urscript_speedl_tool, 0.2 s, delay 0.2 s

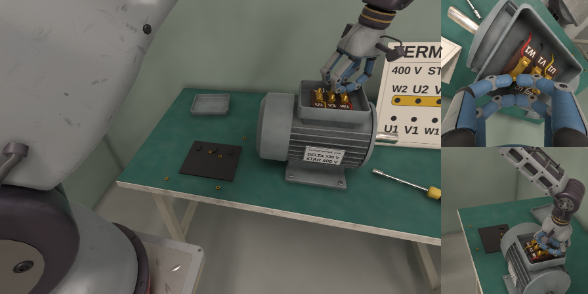R 270 307 522, -19 98 4, -90 -16 -40, 5, tips 18 -11 131, 18 10 131, -18 6 130, -18 -6 130. Base. Camera 535, -5 68 73, 100 7 0

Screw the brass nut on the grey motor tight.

speedl(in_tool([0.001, -0.011, -0.002, 0.08, -0.10, 0.66]), a=5)
rq_move(255)
set_thumb([0.000, 0.000, 0.000])
set_index([0.000, 0.000, 0.000])
set_middle([0.000, 0.000, 0.000])
set_ring([0.000, 0.000, 0.000])
set_base([0.000, 0.000, 0.00])
